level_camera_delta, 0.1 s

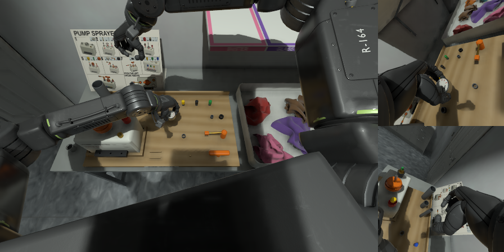R -169 309 403, -1 100 0, -91 0 41, 12, tips 14 22 91, 14 57 92, 5 36 62, -8 34 55, -18 33 50. L -71 506 325, 0 100 1, -64 1 -77, 31, tips 13 -17 104, 20 -61 105, 5 -61 105, -8 -35 48, -18 -34 43. Base. Head -15 61. Camera 681, 0 88 48, 100 0 0

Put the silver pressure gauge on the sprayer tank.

R500500500t500499500i500500500m500500500l500500499 L444482476499500500485t502480495i499511498m500511497r500500500l500500500 B500500500
